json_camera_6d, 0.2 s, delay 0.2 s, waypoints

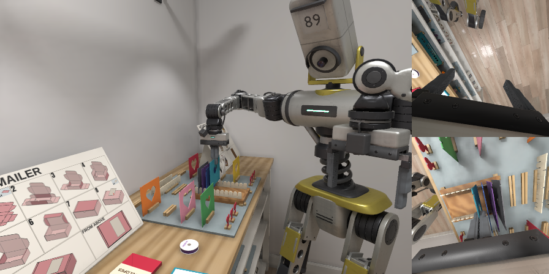R 38 102 1046, 2 99 17, -94 -4 35, 1. L 300 101 475, 2 98 17, 54 14 -83, 110. Base. Camera 441, -2 -98 -17
{"right": {"position": [0.038, 0.102, 1.046], "rotation": [-0.352, 0.166, -0.921, -0.936, -0.043, 0.350], "gripper": 0.001}, "left": {"position": [0.300, 0.101, 0.475], "rotation": [0.842, -0.110, 0.528, 0.539, 0.136, -0.831], "gripper": 0.110}, "base": [0.000, 0.000, 0.000]}

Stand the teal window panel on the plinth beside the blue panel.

{"right": {"position": [0.038, 0.112, 1.048], "rotation": [-0.353, 0.172, -0.920, -0.935, -0.046, 0.350], "gripper": 0.000}, "left": {"position": [0.300, 0.101, 0.476], "rotation": [0.840, -0.108, 0.532, 0.543, 0.138, -0.829], "gripper": 0.110}, "base": [0.000, 0.000, 0.000]}
